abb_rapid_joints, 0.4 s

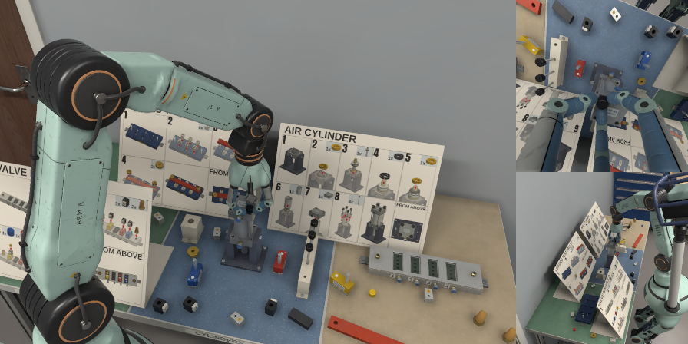R joints 33 9 114 5 51 -113, 343 -218 218, 0 0 -100, 21 98 0, 18, tips 0 -16 146, 15 9 146, -15 8 146. Torso joints 283. Base. Camera -355 -417 979, 72 18 -67, 25 -97 0
MoveAbsJ [32.5,9.1,113.9,5.2,51.2,-113.3], vmax, fine, tool0;
g_MoveTo 18.3;
Set_thumb [0.0,-16.4,146.1];
Set_index [15.4,8.8,146.4];
Set_middle [-15.1,8.2,146.2];
Set_torso [283.3];
Set_base [0.0,0.0,0.0];

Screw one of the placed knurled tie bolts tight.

MoveAbsJ [32.4,9.1,113.9,4.9,51.2,-150.7], vmax, fine, tool0;
g_MoveTo 0.2;
Set_thumb [0.0,-12.4,146.1];
Set_index [11.5,6.8,146.4];
Set_middle [-11.1,6.2,146.2];
Set_base [0.1,0.0,0.0];
